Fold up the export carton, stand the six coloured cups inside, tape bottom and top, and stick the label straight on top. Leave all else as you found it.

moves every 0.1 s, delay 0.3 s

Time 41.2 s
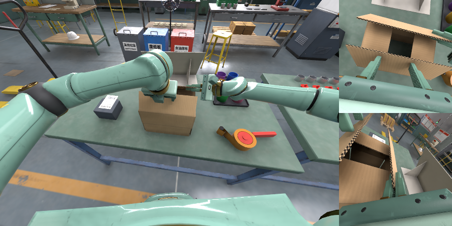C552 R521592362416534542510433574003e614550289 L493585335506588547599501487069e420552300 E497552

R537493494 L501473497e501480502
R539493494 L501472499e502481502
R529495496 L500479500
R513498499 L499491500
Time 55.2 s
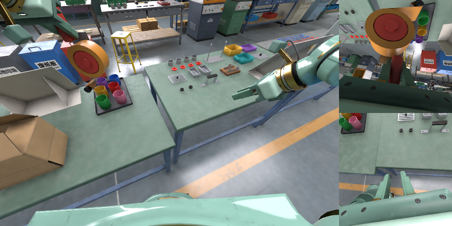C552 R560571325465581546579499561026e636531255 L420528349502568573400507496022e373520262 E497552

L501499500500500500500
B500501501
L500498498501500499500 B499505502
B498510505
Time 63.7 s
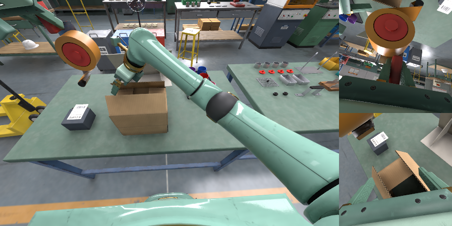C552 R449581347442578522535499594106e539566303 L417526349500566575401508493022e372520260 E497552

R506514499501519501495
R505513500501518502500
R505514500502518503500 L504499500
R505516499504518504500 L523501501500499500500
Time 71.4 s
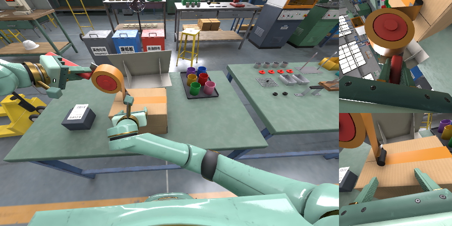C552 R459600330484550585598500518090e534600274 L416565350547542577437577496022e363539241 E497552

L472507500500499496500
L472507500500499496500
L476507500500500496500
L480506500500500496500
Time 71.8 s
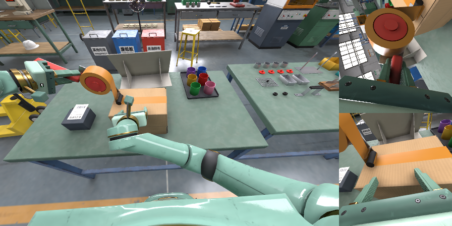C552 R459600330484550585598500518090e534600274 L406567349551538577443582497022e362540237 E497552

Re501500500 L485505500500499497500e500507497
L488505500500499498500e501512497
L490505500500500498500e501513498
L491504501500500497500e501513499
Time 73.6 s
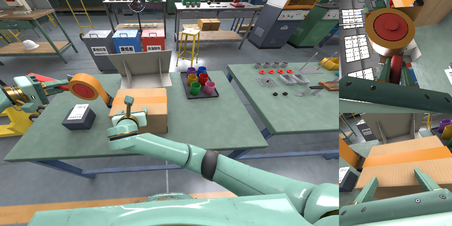C552 R459600330484550585598500518090e535600274 L391577348555530578455589497022e364554233 E497552

L506512501e503512500
L507516501e504514501
L506516501
L505512501
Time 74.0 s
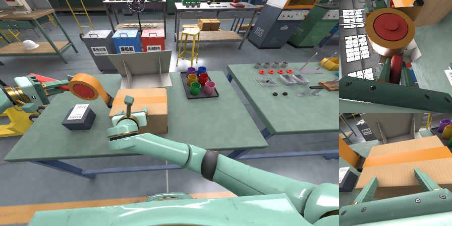C552 R459600330484550585598500518090e535600274 L391579348555528578458591497022e365558233 E497552

Le502506501
hold
hold
L506505501e501504501
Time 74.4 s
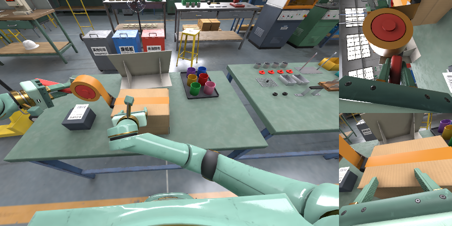C552 R459600330484550585598500518090e535600274 L391581348555527579459591498023e366561233 E497552

Le502507501
L506510501
L507515501
L507518500e505512501
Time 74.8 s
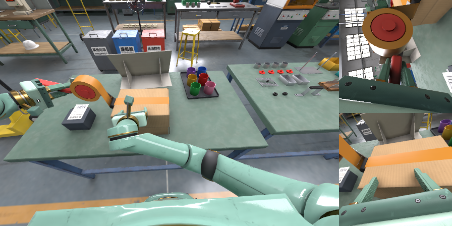C552 R459600330484550585598500518090e535600274 L391581348555528579458591497023e367564233 E497552

L505516500e505511500
L505512500
hold
hold
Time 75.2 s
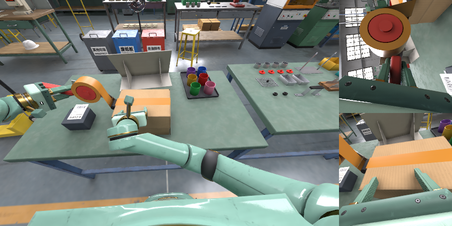C552 R459600330484550585598499518090e535600274 L392586348556528578458591497024e368568233 E497552

Le503506500
L501498501
L503498501e502505500
L508492500500500505500e498496500
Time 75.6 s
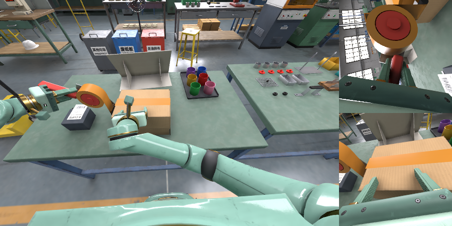C552 R459600330484550585598499518090e534600274 L392588348555530578455589497023e369570233 E497552

L513485501499500513500e493483500
L519479501499500518500e489471504
L524478501499501520500e490469507
L525479500499501521500e495478512
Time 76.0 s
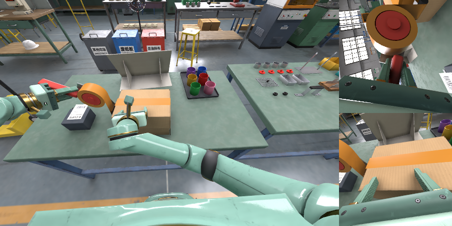C552 R459600330484550585598499518090e535600274 L396585348551537578445584496022e368567233 E497552

L521479501499501520500e500490516
L507478501499500517500
L494478500500500512500
L492486500500500506500
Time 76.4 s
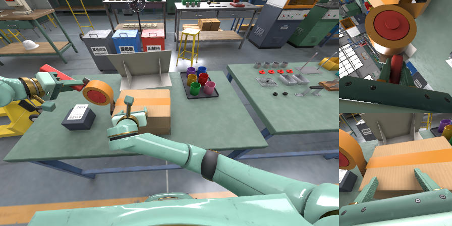C552 R459600330484550585598499518090e534600274 L404577348538551577423563496022e365558236 E497552

hold
hold
hold
hold
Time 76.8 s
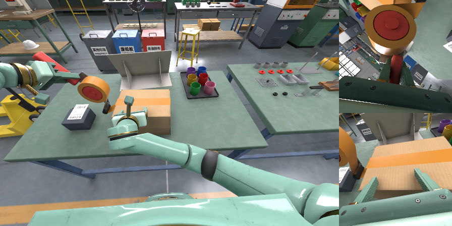C552 R459600330484550585598499518090e534600274 L403570348529558577413550495022e365555240 E497552

hold
L501500501
L501500502
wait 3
Re504498506
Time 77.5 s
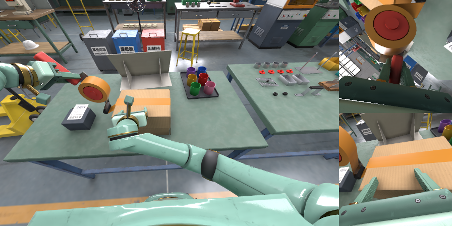C552 R459600330484550585598499518090e534600274 L404570349529557577414550495022e365555241 E497552

Re508491518
Re510484527
Re510480530
Re509476529
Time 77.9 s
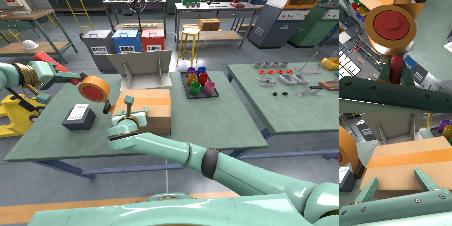C552 R459600330484550585598500518090e536598277 L404570349529557577414550495022e365555241 E497552

Re508473528
R500508501497499499460e506471528
R502496496e502479518 L499487500500500501500
R505477488e497493505 L497466501500500504500
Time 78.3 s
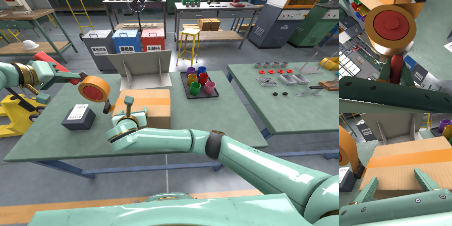C552 R459600330484550585598500518090e538591287 L404570349529557577414550495022e365556241 E497552

R517466487498498499500e506502500 L499451500500500506500
R534474491496496498500e526506502 L504448499500500506500
R546483497494494498500e540505504 L508447501500500507500
R550489500494493497500e546504504 L510449502500499507500
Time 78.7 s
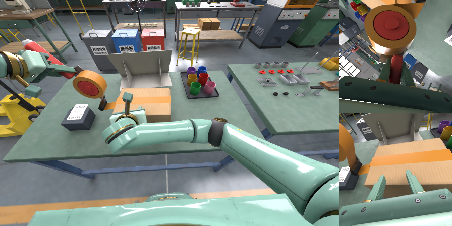C552 R461593326483552584598499520050e540582294 L403561349526560576411546495022e365554242 E497552

R551490501495493497500e548501503 L508462501501499505500
R550490500495494497500e549498501 L504482500
R549490499494494497500e550494499
R550491499494494497500e552490497
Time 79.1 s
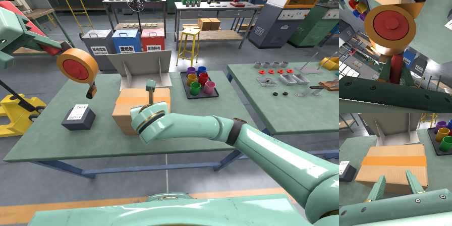C552 R483586325477560577595498531050e560585296 L406538349518563576406534494022e369547256 E497552

R550491500495494497500e553487494
R549491500495494497500
R550490499495493497500
R550490498494493497500
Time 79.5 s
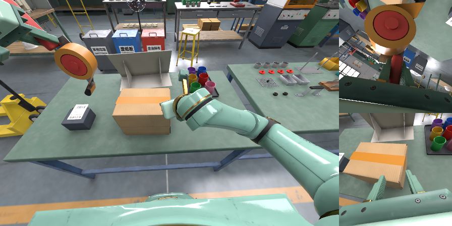C552 R505582325472567569592497540050e583581294 L406537349518562576406534494022e369547257 E497552

R551490498494493497500
R551490499495493498500
R551490499495493498500e545480463
R551490498494494497500e539478463
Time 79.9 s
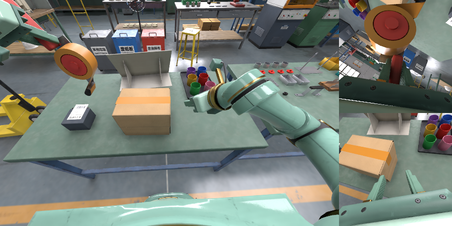C552 R524578325469573561588497548050e602575289 L406537349518562576406534494022e369547257 E497552

R550490498494494497500e535475462
R551489498495493497500e532472459
R538492498497495498500
R517496499
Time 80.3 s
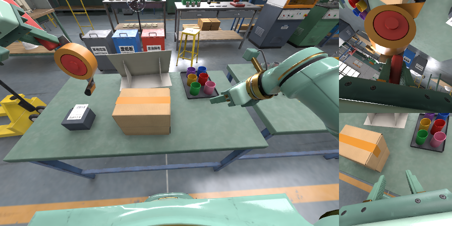C552 R549574325465579550581498558050e626562269 L406537349518562576406534494022e369547257 E497552

R503499500499500500500
hold
hold
R501500499
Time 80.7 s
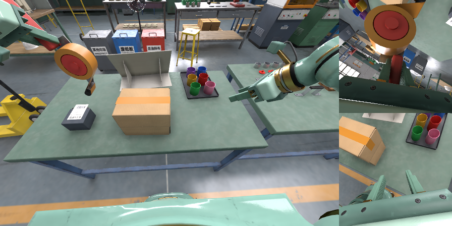C552 R559572325464581546578499562050e631557261 L406537349518562576406534494022e369547257 E497552

L501498498
L500498498
L500498498
hold
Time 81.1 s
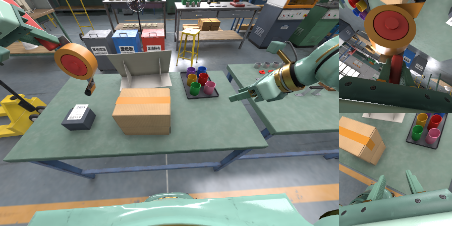C552 R559572325464581546579499562050e631557261 L406537349518562576406534494022e369547257 E497552

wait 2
E509500
E533500
E564500
E590500
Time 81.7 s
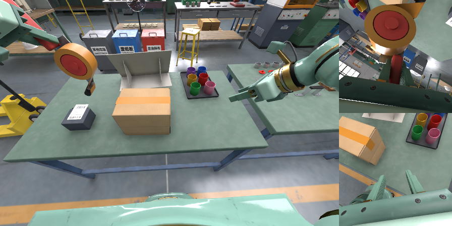C552 R559572325464581546579499562050e631557261 L406537349518562576406534494022e369547257 E497552

E597500
E582500
E551500
hold
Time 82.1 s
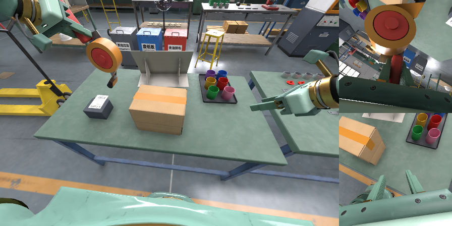C552 R579572309475581553590499543050e635557231 L434537367535562570407534515022e378547285 E509552

hold
hold
hold
hold
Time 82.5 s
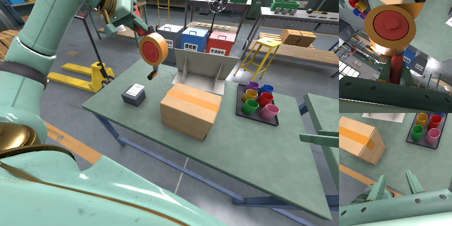C552 R598572284491581558599499516050e630557193 L476537380553562557415534541022e398547318 E526552

hold
L506511510489493490500
L513524521479485481500
L516531524476482479500
L516531523476481480500
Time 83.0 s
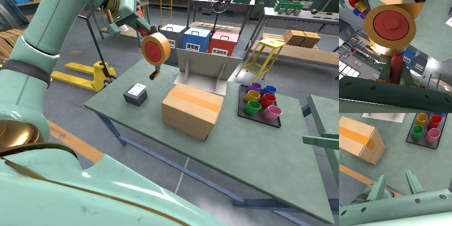C552 R598572283492581558599499515050e629557192 L477537381554562557416537539022e399547318 E526552

L514534521475480481500
L513538520475480481500
L513541519475479482500
L512543517475479483500
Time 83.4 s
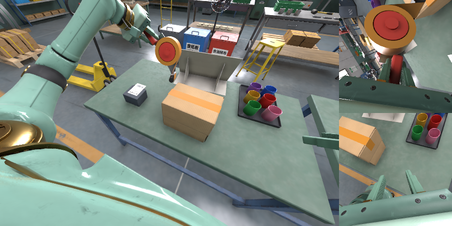C552 R598572283492581558599499515050e629557192 L485554393560564548431571490022e407555322 E526552

L512546515475478483500
L510548513475478484500
L510551511475477485500
L509553509475477485500
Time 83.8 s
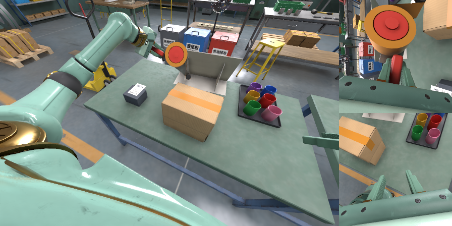C552 R598572283492581558599499515050e629557192 L489571400562565544457575449022e413560323 E526552

L507555505475476486500
L506557502476476487500
L505560499477475488500
L504562497476474488500
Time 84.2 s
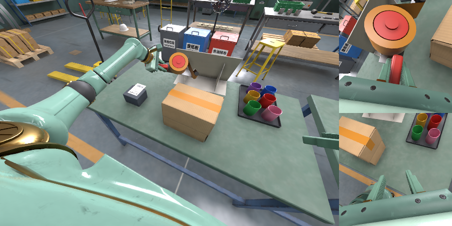C552 R598572283492581558599499515050e629557192 L494595405561568540498553415022e420569323 E526552

L502563493477474489500
L501559491479476491500
L500535492488486494500
L500509496497496498500
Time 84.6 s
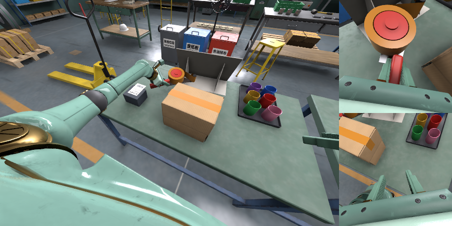C552 R598572283492581558599499515050e629557192 L496623405558572538540516410022e428577321 E526552

L500499499
hold
hold
hold
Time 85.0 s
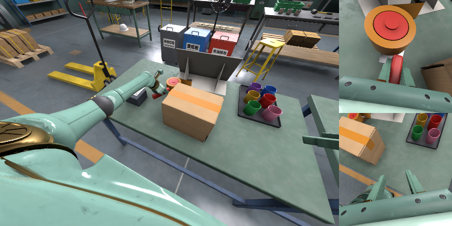C552 R598572283492581558599499515050e629557192 L496636403555575537556499417022e433582319 E526552

hold
L499497500502500499500
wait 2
L500497500
hold
